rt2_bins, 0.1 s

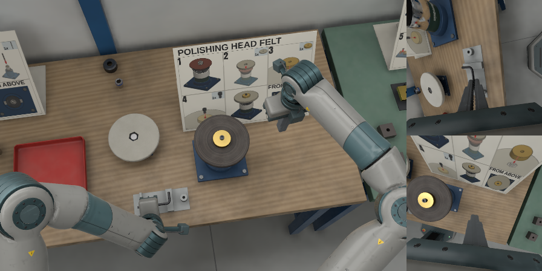R 616 -407 219, 0 0 -100, 13 -99 0, 0. L 486 -22 47, 50 0 -87, -87 1 -50, 5. Base. Camera 185 -130 1313, 37 -5 -93, -14 -99 0

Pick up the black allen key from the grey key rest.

0 128 128 128 128 128 128 255 128 128 128 128 128 128 255 128 128 128
